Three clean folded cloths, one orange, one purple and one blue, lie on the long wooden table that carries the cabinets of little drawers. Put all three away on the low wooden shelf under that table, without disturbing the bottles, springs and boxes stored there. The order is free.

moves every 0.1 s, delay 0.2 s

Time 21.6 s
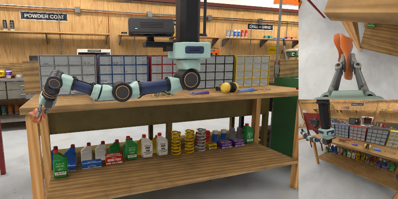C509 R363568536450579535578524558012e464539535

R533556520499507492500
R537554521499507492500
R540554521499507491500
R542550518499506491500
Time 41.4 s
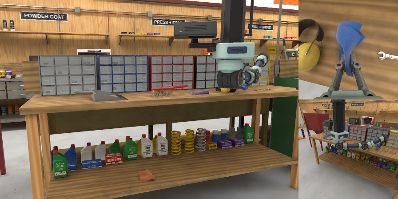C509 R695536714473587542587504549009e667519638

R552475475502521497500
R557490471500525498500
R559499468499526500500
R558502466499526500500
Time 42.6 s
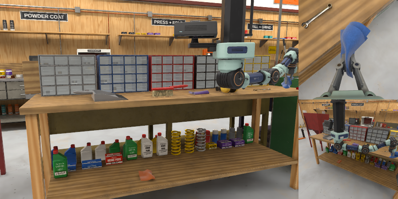C509 R755542674517587546594499466008e687527614

R495564483497495501500
R488566485496492501500
R482564487496489501500
R478563489497487501500
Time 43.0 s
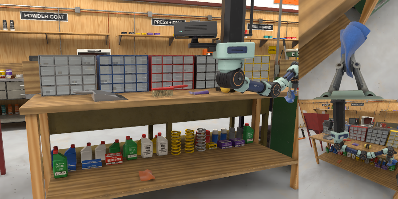C509 R754568667514590542596499472008e685548609

R474561492497485501500
R470560494497483501500
R466558495497481501500
R463557494498479501500
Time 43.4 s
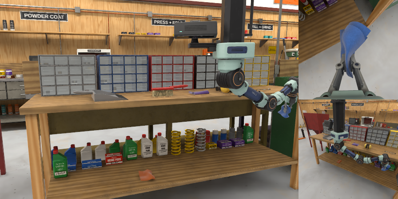C509 R742597663503592540600499496008e678567606

R461552493499479501500
R462546493499481500500
R468534494500485500500
R476524496500489501500
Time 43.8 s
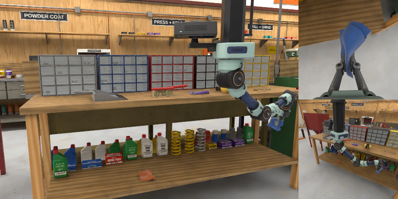C509 R728616660492592537598499522008e668582602

R489511498500494501500
hold
hold
hold
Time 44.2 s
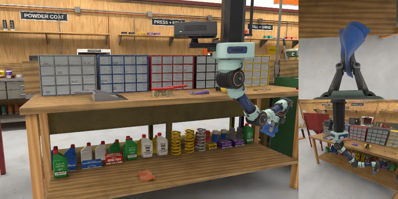C509 R722623659488592537595500532008e664586600

hold
R500500500
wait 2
R489509507500499500500
R476518514500498500500
R460527520501498500500
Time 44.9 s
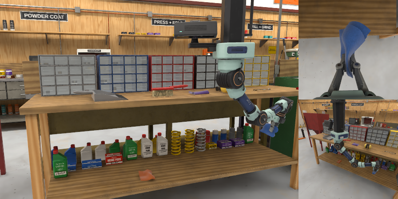C509 R720624660488592537595500532008e663587601

R451531522501498500500
R446533521501498500500
R445532519502498501500
R443531515502497501500
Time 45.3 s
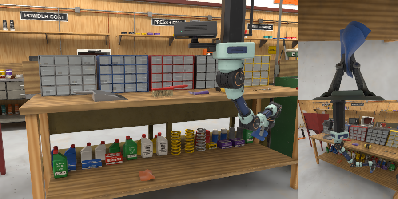C509 R702636669487592537594500534008e650595601

R442531511502497501500
R440530509501497501500
R438528508501498501500
R438526507502498501500
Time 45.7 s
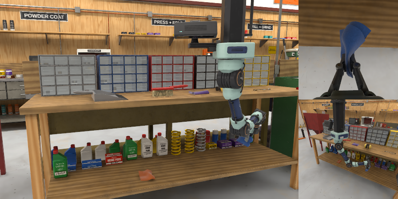C509 R677649674485591538593500538008e634604596

R439525506502497501500
R438525506501497501500
R437524506501497501500
R437525506501497501500
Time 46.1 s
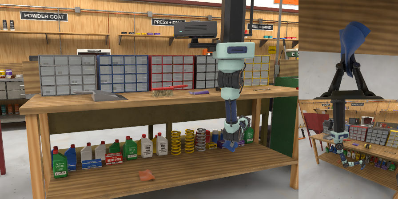C509 R651660677483591538591500541008e622608589

R439525506502497501500
R440525508502497501500
R438525509502497501500
R436523509502497501500
